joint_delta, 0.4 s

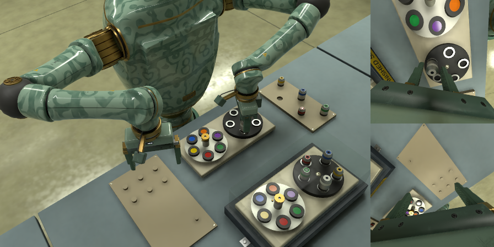R joints 130 62 -114 116 -109 107 -133, 431 -299 1042, 0 0 -100, -49 -87 0, 108. L joints 110 19 -109 112 118 -86 -5, 404 43 926, 1 1 -100, -86 51 0, 42. Torso joints 296. Camera 936 -494 1764, -58 34 -74, 58 81 -8

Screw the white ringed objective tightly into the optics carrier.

L500500500499502499499489
